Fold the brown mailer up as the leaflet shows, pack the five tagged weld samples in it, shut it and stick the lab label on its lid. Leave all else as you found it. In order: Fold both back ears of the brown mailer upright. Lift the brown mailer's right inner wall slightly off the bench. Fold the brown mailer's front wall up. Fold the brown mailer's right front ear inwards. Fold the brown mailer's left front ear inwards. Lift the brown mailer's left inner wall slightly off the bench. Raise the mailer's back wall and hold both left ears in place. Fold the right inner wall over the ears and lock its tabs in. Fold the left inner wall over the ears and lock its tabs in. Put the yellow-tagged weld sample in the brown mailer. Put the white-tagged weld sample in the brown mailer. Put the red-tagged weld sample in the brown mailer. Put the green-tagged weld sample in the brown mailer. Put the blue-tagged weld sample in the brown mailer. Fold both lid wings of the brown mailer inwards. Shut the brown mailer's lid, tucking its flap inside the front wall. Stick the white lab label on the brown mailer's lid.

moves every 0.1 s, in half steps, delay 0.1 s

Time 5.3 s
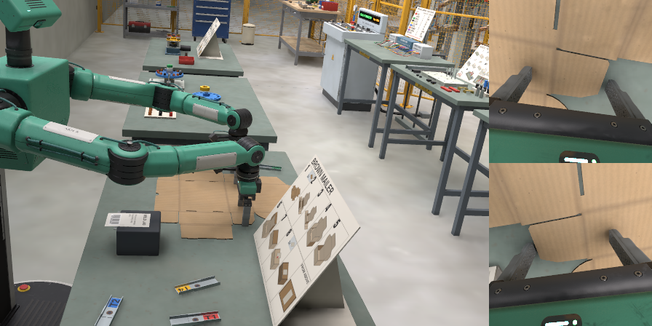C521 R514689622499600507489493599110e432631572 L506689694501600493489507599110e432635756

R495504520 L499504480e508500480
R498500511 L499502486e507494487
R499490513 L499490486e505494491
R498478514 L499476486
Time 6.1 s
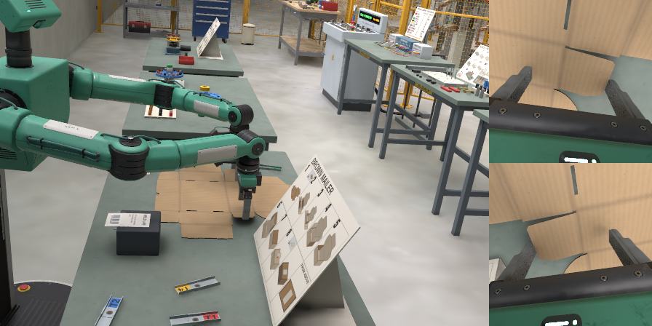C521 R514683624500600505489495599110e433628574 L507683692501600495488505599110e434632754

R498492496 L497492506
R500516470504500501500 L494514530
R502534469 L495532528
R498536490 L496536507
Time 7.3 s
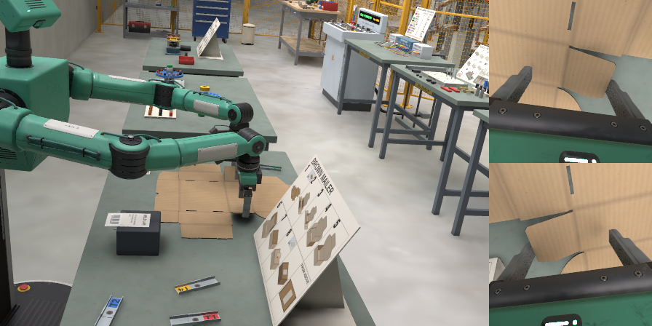C521 R514682626499600506489494599110e433627575 L507681691501600494488506599110e434632753

R493454540513500501500 L501456460486502498500
R495458541524500503490 L503456456476500497490
R495462541533500503500 L505460456469500498500
R493472537533500503470 L503470459467500497478
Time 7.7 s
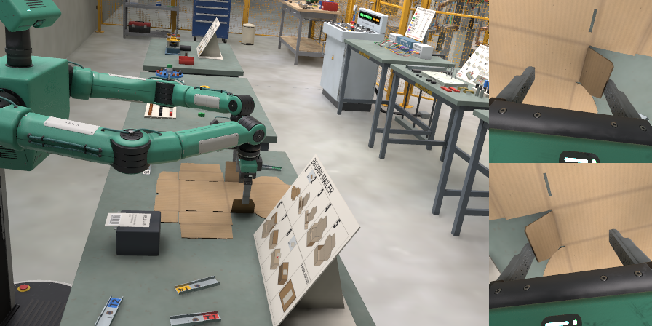C521 R513673634498599517489483598101e434624576 L507673683502599483489517598100e435629751

R493486534530500503500 L501486463469500496500
R493500534527500503480 L502500466473500497480
R493514531526500502500 L502516469476500497500
R494526524524500500480 L500528473476500497480
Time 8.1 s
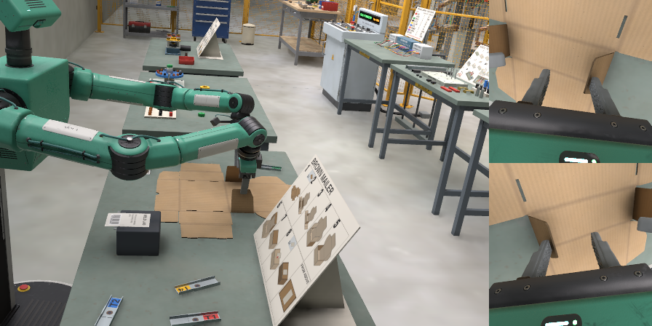C521 R512671641496593537490463592060e433628575 L509671675504593463490537592060e433633753

R494536519520500502500 L499538480480500498500
R495542514517500502490 L499542486483500498490e493530502
R496544510 L498544490e496526496
R497540506 L498540496
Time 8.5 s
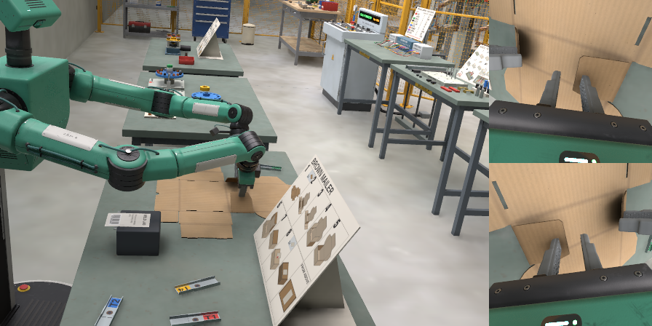C521 R511679645494587549491450586030e432635574 L509679671505587451490550586030e432641754

R497526506 L500528494
R496516502 L498516496
L497506497
R496496499 L497496500
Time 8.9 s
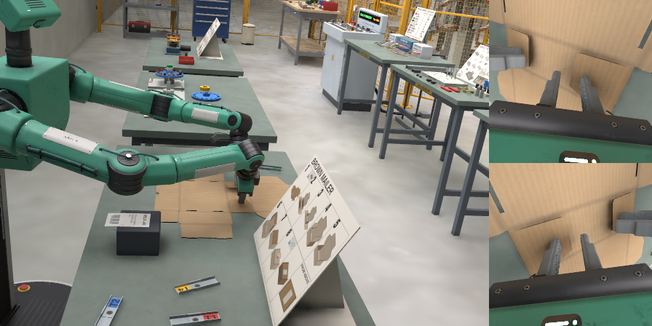C521 R511684646495587550491450586030e431639575 L509684671506587450490550586030e431644753

R498472490493500499500 L496472507507500501500
R501444479484500499510 L495444520516500501510
R501422457477500498500 L493422543523500502500
R496420442473500497460 L488420557527500503540
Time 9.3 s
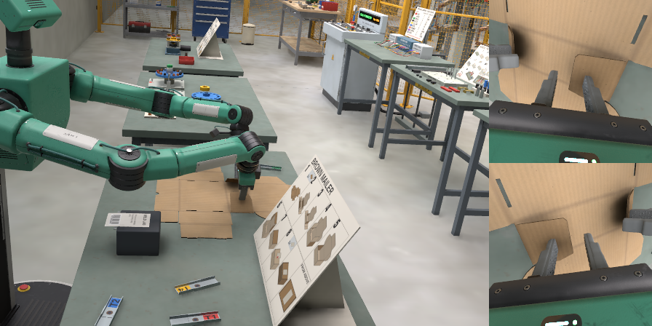C521 R512677643495590543490457590040e432635574 L509677673505590457490544589040e432640754

R478426433469500496500 L469428539533504503540
R455438431469500496500 L446442505535510503540e514440488
R446462417474500498500 L439468466535520500530
R448484403480500501500 L444494437533526500500
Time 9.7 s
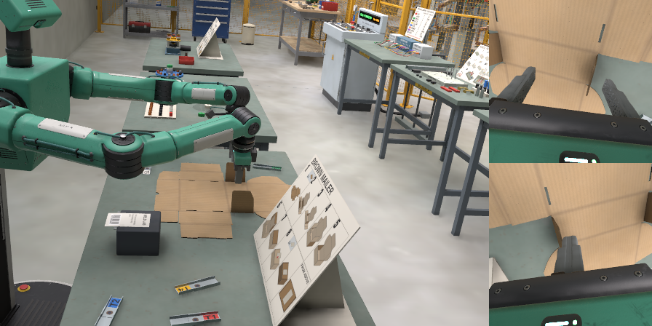C521 R506664629498597523489477597000e431624566 L502664680502598478494522597110e433628755

R451498397483500501500 L450512421533530500500
R451502397484500499500 L455512425528530499500
R447504399484500499500 L470506453517520499500
R448508400484500499500 L487500485
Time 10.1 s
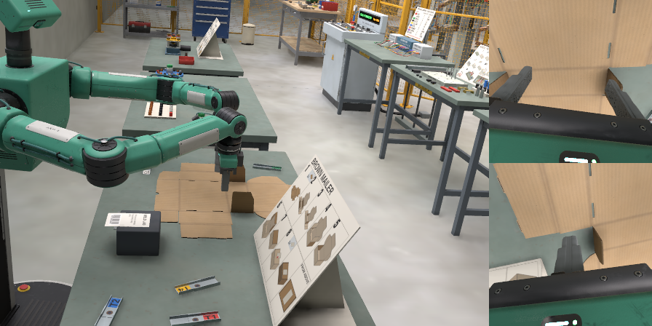C521 R497663608499599511490489599000e425622548 L492666665500600499514501599110e438624742

R461526404484498499500
R477546407486498501500
R493566417487500499500
R503570429489500500500
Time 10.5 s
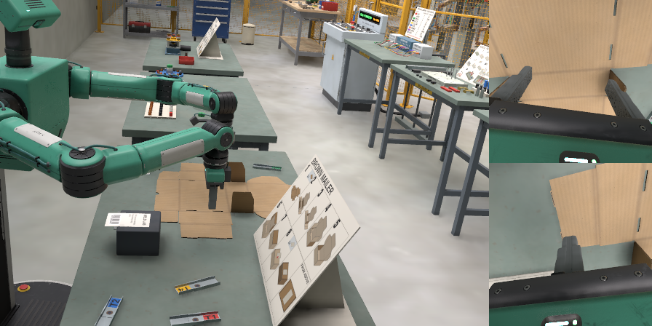C521 R490670588500600501489499599000e416623534 L492666664500600500515500599110e438623740

R501548457492500500500
R501516484
hold
hold
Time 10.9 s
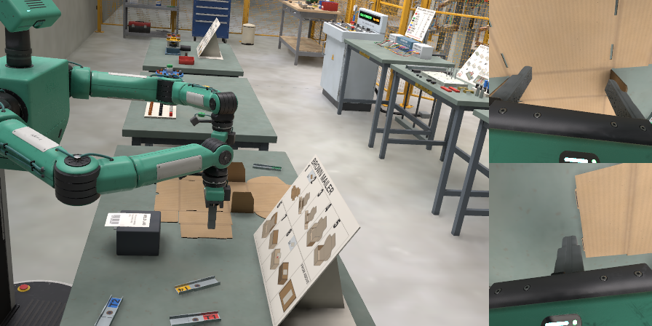C521 R491679580500600496489504599000e413626530 L492666664500600500515500599110e438623740

hold
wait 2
L496496502
hold
hold
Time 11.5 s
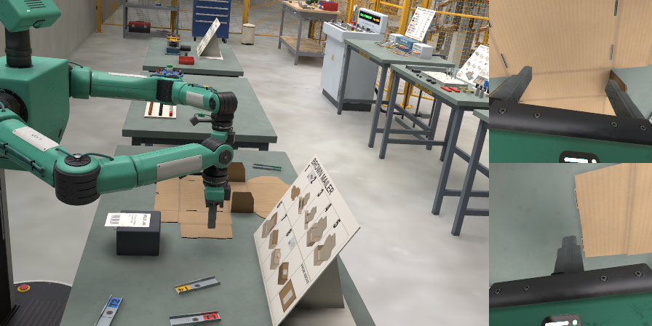C521 R491678580500600496489504599000e413626530 L491666664500600500515500599110e438623740

hold
L499526501
L499552501
L499566501
L500562503e498526496
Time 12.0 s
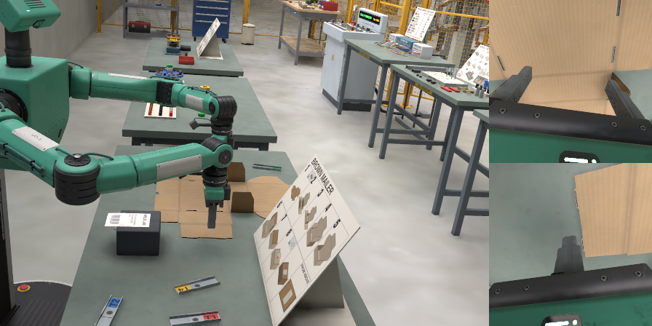C521 R491678580500600496489504599000e413626530 L491671664500600500515500599110e438626740

L500564503
R496504502 L500562503
R496532504 L497548500
R497560506 L497530500
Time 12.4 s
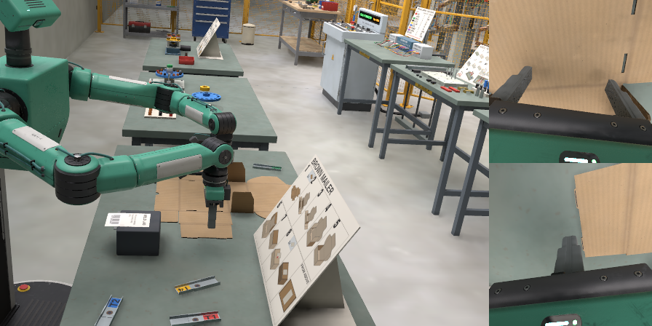C521 R491679580500600496489504599000e413626530 L492685664500600500515500599110e437632740

R499558504 L497520500
R500534503 L496520502
R499514510
R499506518 L496516502
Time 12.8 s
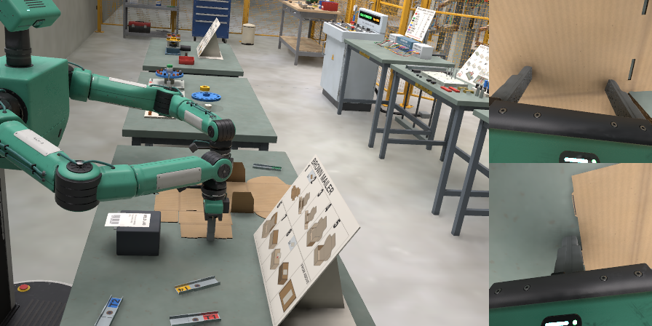C521 R491689581500600496489504599000e413631531 L492689664501600500515500599110e437635740

R499502516
R499500513
R499488510
R499472513503500500500
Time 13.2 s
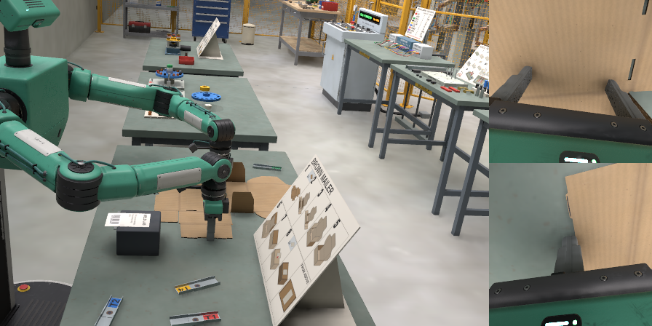C521 R490690583501600495489505599000e414631532 L492689664501600500515500599110e437635740

R498458520
R498454528507500501500
R499456537513500501500
R496460543518500501500
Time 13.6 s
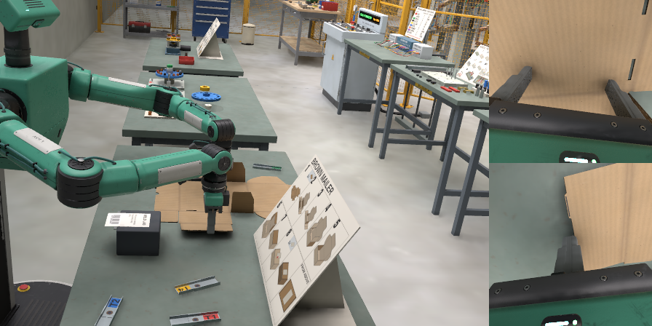C521 R490683584500600497490503599000e414628533 L492689664501600500515500599110e437635740

R496466545523498502500
R495474544526498502500
R495482547523498502500
R495488544516500501500
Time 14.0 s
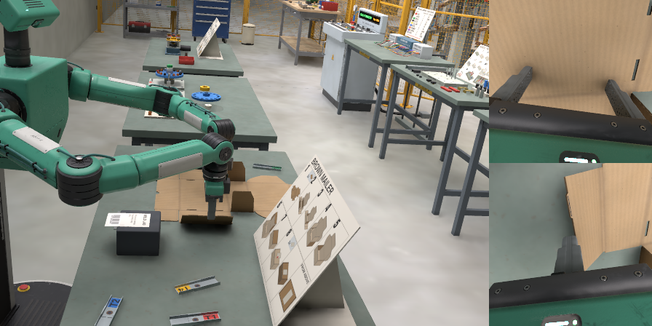C521 R490675591499599510490490599000e414628532 L492689664501600500515500599110e437635740

R496496534
hold
R499510510501498501500
hold
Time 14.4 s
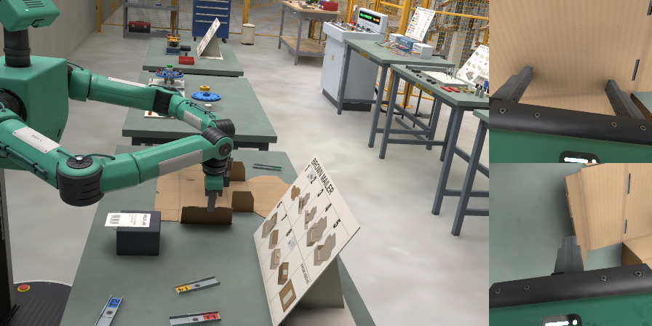C521 R489673596499599517490483598000e415628533 L492689664501600500515500599110e437635740

hold
R492484485496500499500
R482462470490504499500
R464456491489522500500
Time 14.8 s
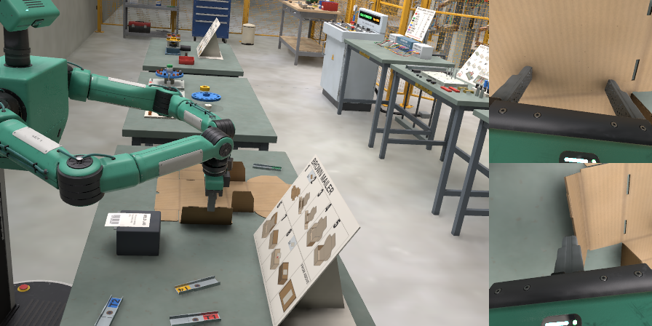C521 R489672595498599516489484598000e414627533 L492689664501600500515500599110e437635740

R448470533489544500500
R436488566490558502500
R432502582493564502500
R431510583494566500500
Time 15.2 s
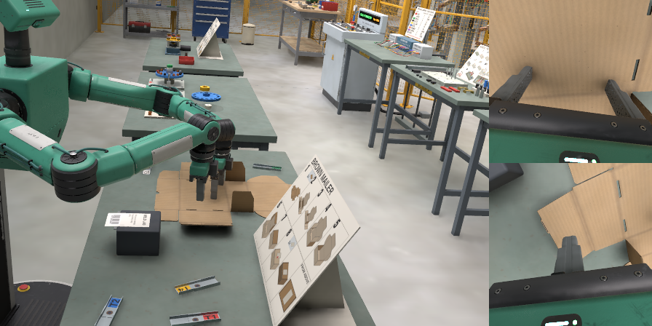C521 R479666599502600508516492598000e413624530 L492689664501600500515500599110e437635740

R431510578494568500500
R429510576496568502500
R431516578497566503500
R432522579496564504500
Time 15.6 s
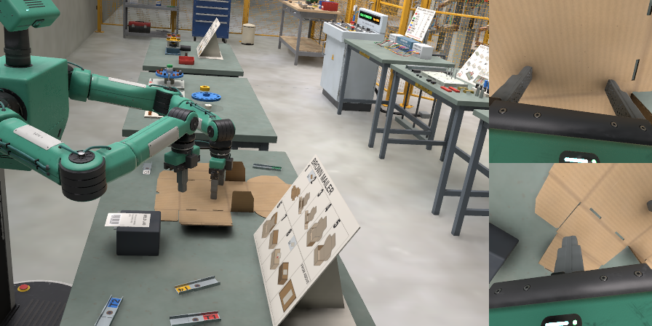C521 R465668615504600502560496580000e416625535 L492689664501600500515500599110e437635740

R432528579497562506500
R432534576499560507500
R429538574500560506500
R431540572500560506500
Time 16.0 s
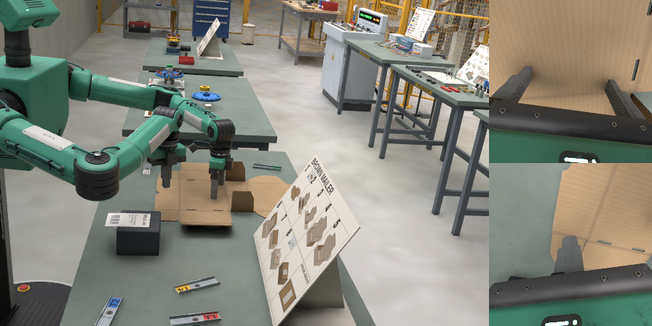C521 R450674631501600499589500546000e422630544 L492689664501600500515500599110e437635740

R438540568500556506500
R462526544500536506500
R485510516
R499500501
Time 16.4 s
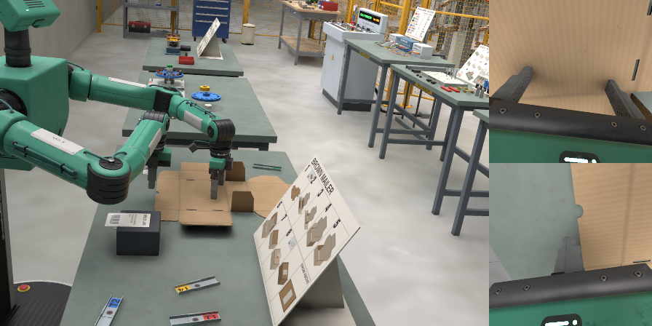C521 R438681644497600499599503512000e425636554 L492689664501600500515500599110e437635740

hold
R500502500
R501524499 L496518502
R501544496 L496520502
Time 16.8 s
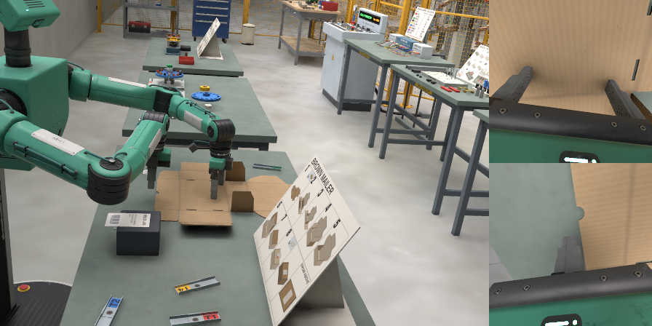C521 R438681644496600499599504511000e425636554 L492689664501600500515500599110e437635740

R501544496
R503530497
R511516500
R517506502 L494520500
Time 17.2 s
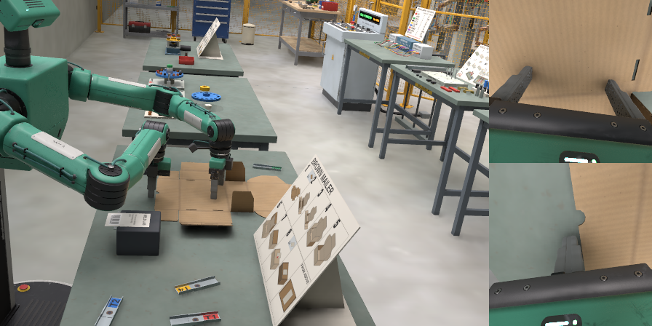C521 R439689644496600499599504511000e424640553 L492689664501600500515500599110e437635740

R516502501
R510500501 L493520499
R511488500
R514472499500500497500
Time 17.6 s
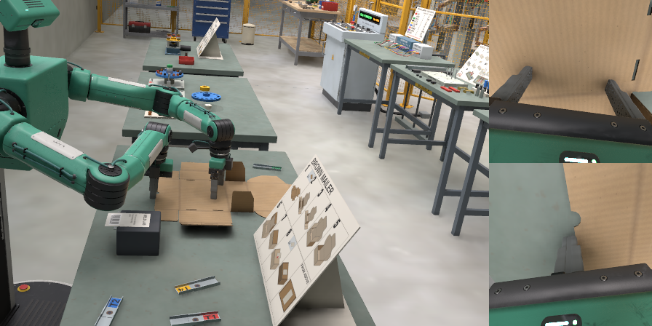C521 R440690644496600499599505511000e424641554 L492689664501600500515500599110e437635740

R518460501500500494500
R524458503501500493500 L492520500
R531460504502500489500
R538460506502502483500
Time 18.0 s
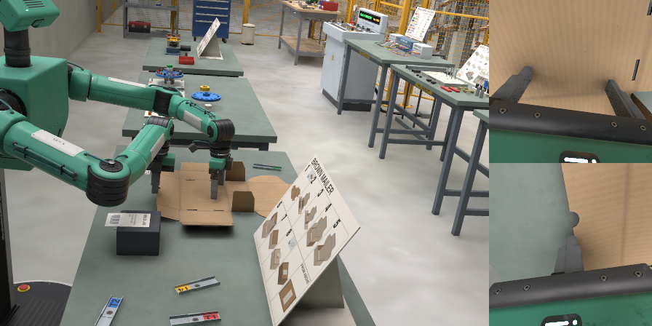C521 R442684644496600499599504512000e425637554 L492689664501600500515500599110e437635740

R544466505506502479500
R547472505512502478500
R554482495519502479500
R560490479523502481500
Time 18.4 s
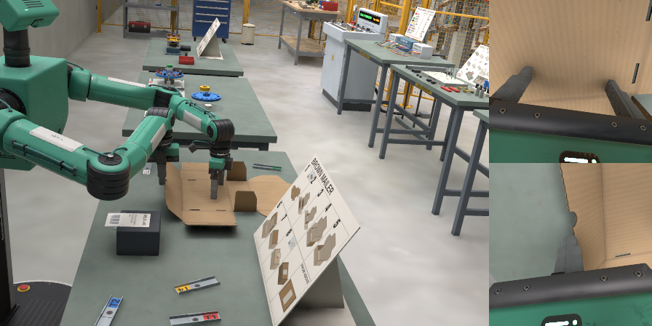C521 R448676644507600503599492511000e426633553 L492689664501600500515500599110e437635740

R568500459526504483500
R562500451526502489500
R557500450520502494500
R555508455513500498500
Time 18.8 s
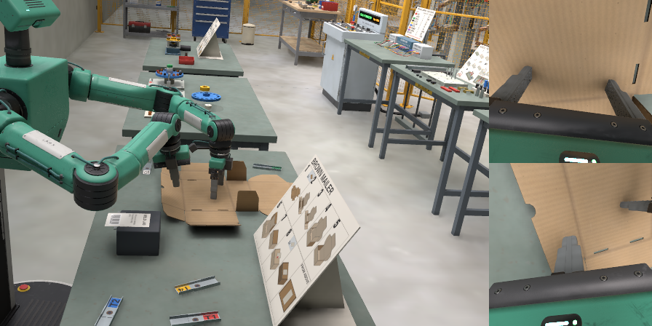C521 R461675638517596520598481507000e419636541 L492689664501600500515500599110e437635740

R549518474
R543526488503500500500
R531528499
R521524501
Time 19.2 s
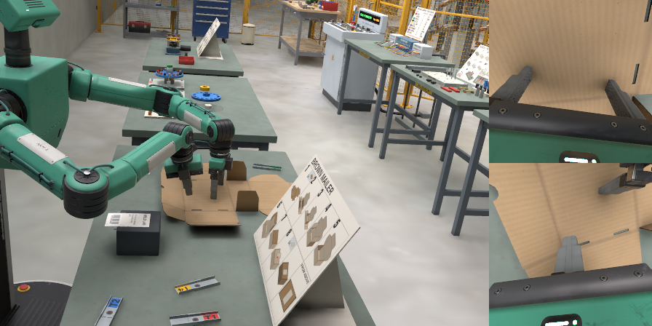C521 R472678631518595526598480506000e416638538 L492689664501600500515500599110e437635740

R510514501
hold
hold
hold
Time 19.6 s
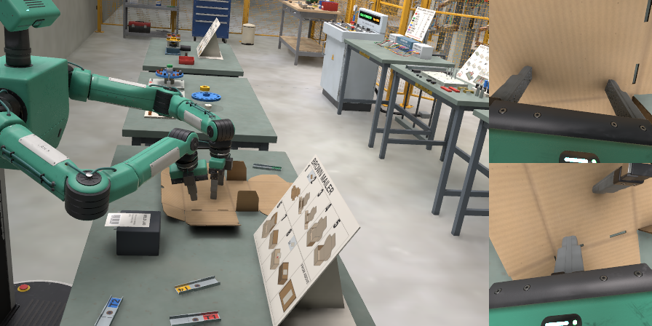C521 R475682631518595526598480506000e416640539 L492689664501600500515500599110e437635740

R464484510494498495500
R427470523487496491500 L493522499
R409468530482496487500
R409478530482498484500
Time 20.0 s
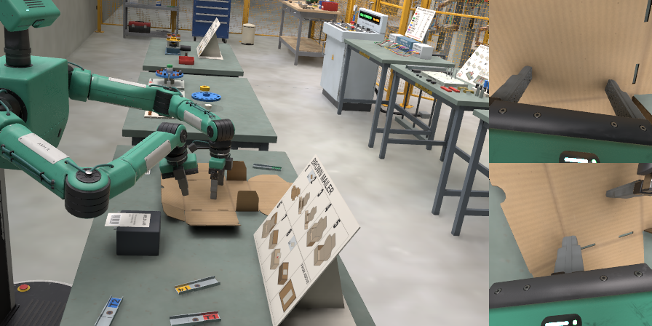C521 R465678634522595521597476509000e416638538 L492689664501600500515500599110e437635740

R411492532482498484500
R413502532482500484500
R429520527485500484500
R448538520490500485500
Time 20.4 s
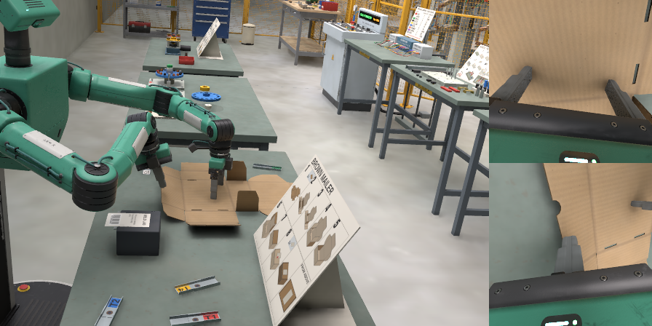C521 R447677640534594509593465513000e420636543 L492689664501600500515500599110e437635740

R474552511495500490500
R492556506500500494500
R511538502
R527510503
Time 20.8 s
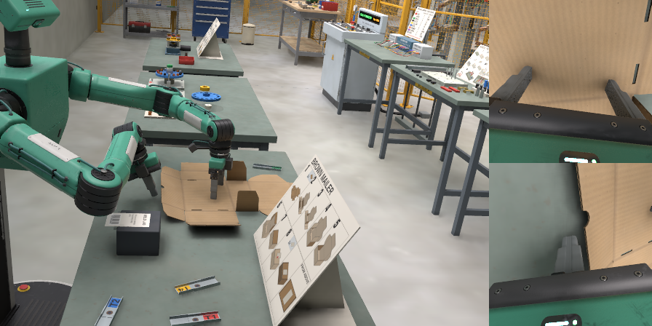C521 R442688643540591506590459514000e421641547 L492689664501600500515500599110e437635740

R528480505
R527464503499500501500
R526456505499500504500
R531458504499500510500
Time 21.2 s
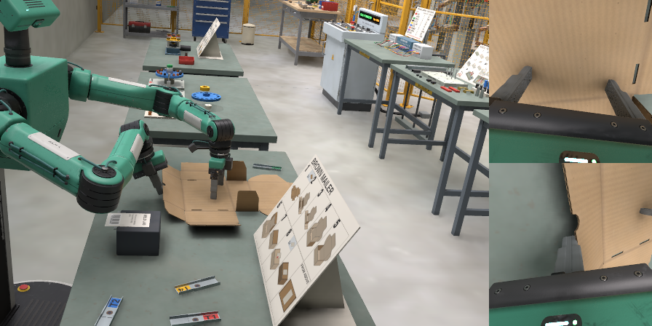C521 R448683643539592506591460514000e422640548 L492689664501600500515500599110e437635740

R535464500502500518500
R541470494508500524500
R542478484512500528500
R543484477515498528500
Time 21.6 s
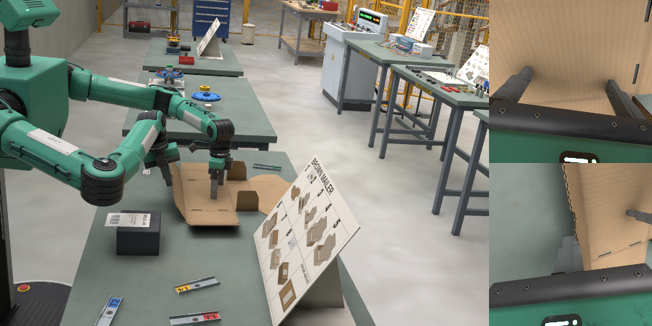C521 R455677643526596509595473514000e423635548 L492689664501600500515500599110e437635740

R551490465519500515500
R561496455523502502500
R565504451518502498500
R565510454513502498500
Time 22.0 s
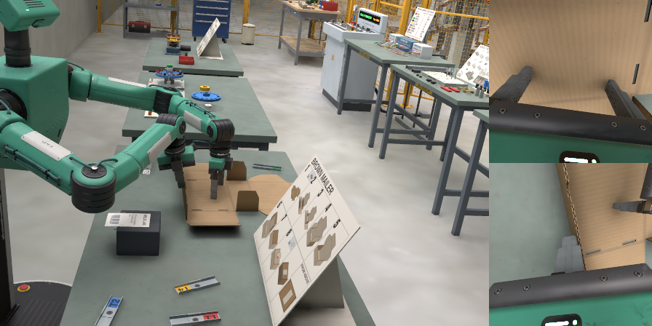C521 R465675637517596523597480511000e419637542 L492689664501600500515500599110e437635740

R557518468 L493522502
R547526481501500499500
R538528494
R527528498
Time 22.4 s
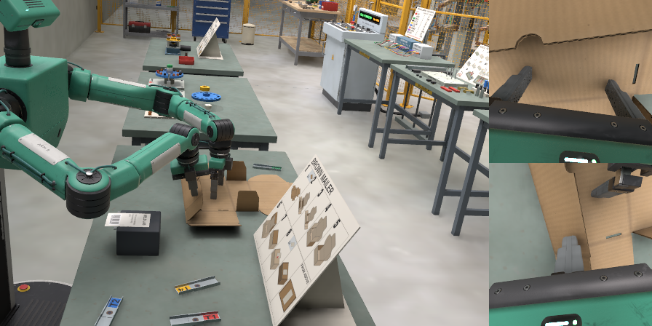C521 R476679632517595527597480511000e417639539 L492689664501600500515500599110e437635740

R517520499
hold
hold
hold
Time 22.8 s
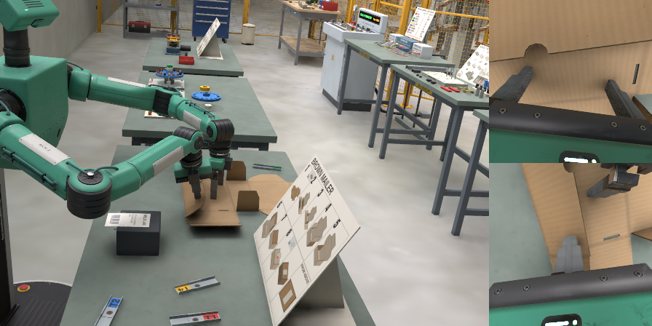C521 R477681632517595527597480510000e417640540 L491689664501600500515500599110e437635740

hold
hold
hold
R471482490494502492500
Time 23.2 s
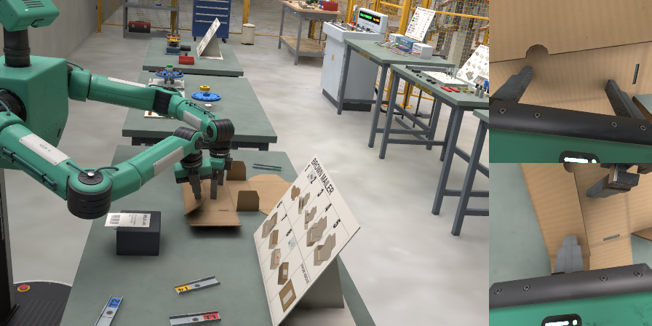C521 R478681632517595527597480510000e417640541 L491689664501600500515500599110e437635740

R437460480488502483500
R417470475490500488500
R418496471
R436518457
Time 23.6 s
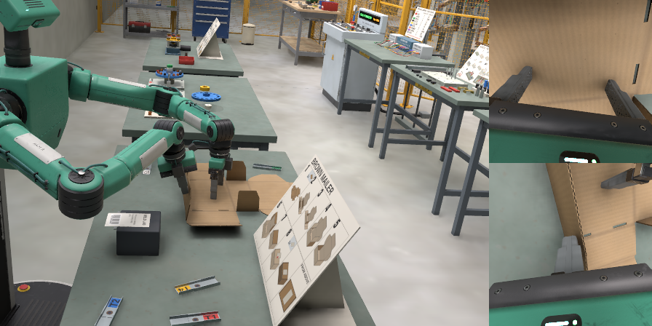C521 R466676628525595521595472511000e414637534 L491689664501600500515500599110e437635740

R458526439497494500500
R485530431483466498500
R510530433469436493500
R545512457468420490500
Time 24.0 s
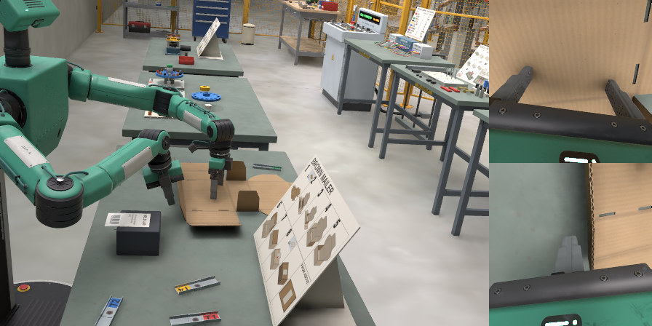C521 R459681615523596518592472528000e405638524 L491689664501600500515500599110e437635740

R567494483474416490500
R575488513478416488500
R572494528481416488500
R557498545482416487500
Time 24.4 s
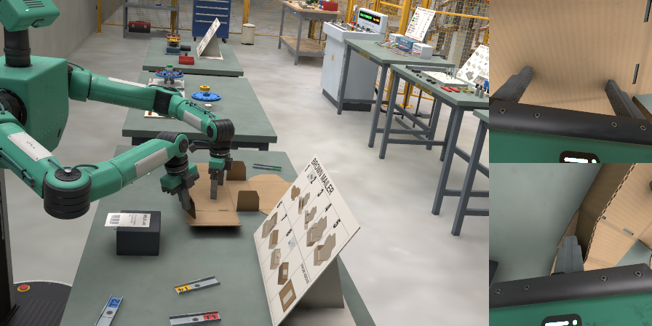C521 R472681613522596514556476579000e408633527 L491689664501600500515500599110e437635740

R540500554484416488500
R524502560485416486500
R511504562487422488500
R497502560493450490500e524492533
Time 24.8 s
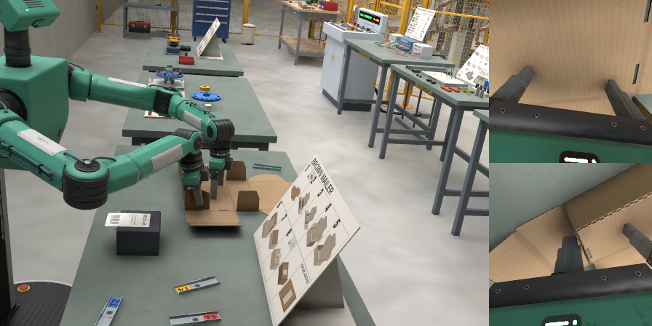C521 R480681624522596516499483599000e416632536 L491689664501600500515500599110e437635740

R482498557501480496500
R471498549
R461504543504500501500
R457508529
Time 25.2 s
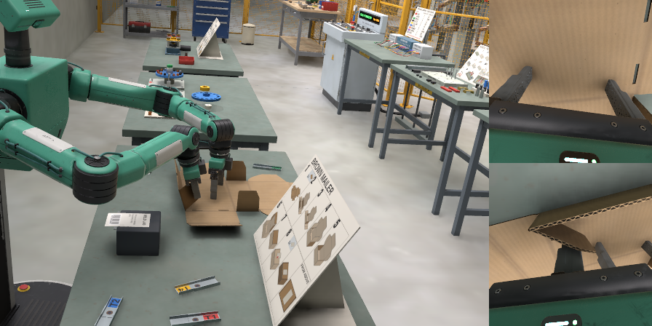C521 R476681634522596519483484597000e420631542 L491689664501600500515500599110e437635740

R458510519 L496516504500500503460
R475506509 L502484515499492501460
R490502505 L505446530499482499460e497472527
L493414537495472493466
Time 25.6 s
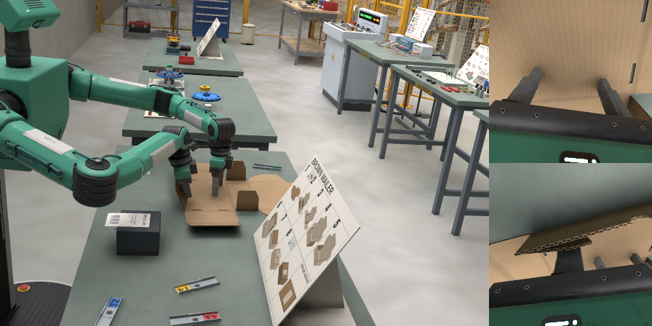C521 R470683638521596520484483597000e420632542 L492687666500600499511501599073e437635741

R497492500 L472402539491468489460
R508466494497500503500 L458410543490470488460
R522438488492500506500 L451418547491474489471
R529416483489498506500 L438442555494482489500
